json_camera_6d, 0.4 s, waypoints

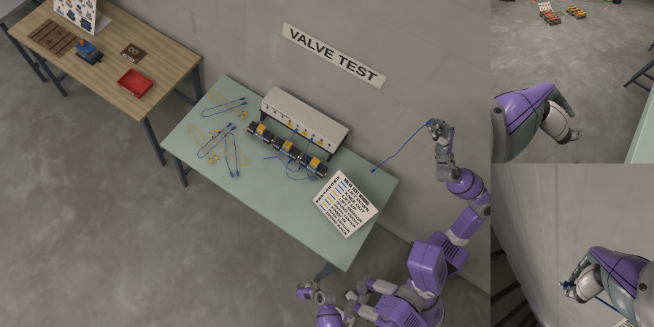R 696 -148 1397, -81 -53 -25, 55 -83 -2, 1, tips 16 35 124, 16 58 125, 7 45 62, -10 43 56. L 303 617 1940, 13 -22 97, 85 -48 -23, 13, tips 15 -27 124, 15 -67 125, 7 -43 74, -10 -40 66. Base. Camera 2198, 2 -41 -91
{"right": {"position": [0.696, -0.148, 1.397], "rotation": [0.197, 0.152, -0.969, 0.552, -0.834, -0.018], "gripper": 0.001, "thumb": [0.016, 0.035, 0.124], "index": [0.016, 0.058, 0.125], "middle": [0.007, 0.045, 0.062], "ring": [-0.010, 0.043, 0.056]}, "left": {"position": [0.303, 0.617, 1.940], "rotation": [-0.511, -0.850, -0.127, 0.849, -0.476, -0.228], "gripper": 0.013, "thumb": [0.015, -0.027, 0.124], "index": [0.015, -0.067, 0.125], "middle": [0.007, -0.043, 0.074], "ring": [-0.010, -0.040, 0.066]}, "base": [0.000, 0.000, 0.000]}

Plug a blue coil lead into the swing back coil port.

{"right": {"position": [0.695, -0.147, 1.396], "rotation": [0.200, 0.151, -0.968, 0.552, -0.834, -0.016], "gripper": 0.000, "thumb": [0.019, 0.057, 0.115], "index": [0.020, 0.036, 0.115], "middle": [0.007, 0.045, 0.062], "ring": [-0.010, 0.043, 0.056]}, "left": {"position": [0.302, 0.617, 1.940], "rotation": [-0.511, -0.850, -0.128, 0.849, -0.476, -0.229], "gripper": 0.013, "thumb": [0.015, -0.027, 0.124], "index": [0.015, -0.067, 0.125], "middle": [0.006, -0.044, 0.074], "ring": [-0.010, -0.040, 0.066]}, "base": [0.007, 0.064, -0.080]}
